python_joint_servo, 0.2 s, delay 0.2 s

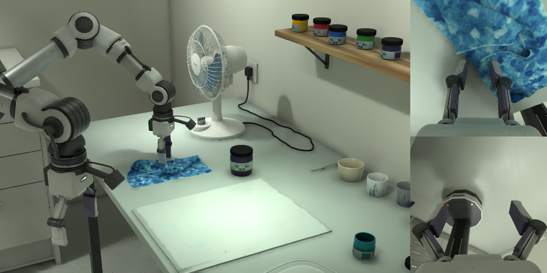R joints 133 0 56 0 -77 0, 679 -247 239, 0 -1 -100, 0 -100 1, 96. L joints 140 48 91 -48 -50 4, 510 547 31, -1 0 -100, 5 -100 0, 37. Torso joints 513. Camera 1234 -1062 806, -32 87 -37, 94 33 -2
right.servo_j([2.327, -0.001, 0.982, -0.005, -1.344, 0.002])
right.gripper.move(0.096)
left.servo_j([2.445, 0.830, 1.585, -0.842, -0.868, 0.067])
left.gripper.move(0.037)
torso.move(0.513)

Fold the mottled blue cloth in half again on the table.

left.servo_j([2.445, 0.833, 1.593, -0.855, -0.856, 0.078])
left.gripper.move(0.017)
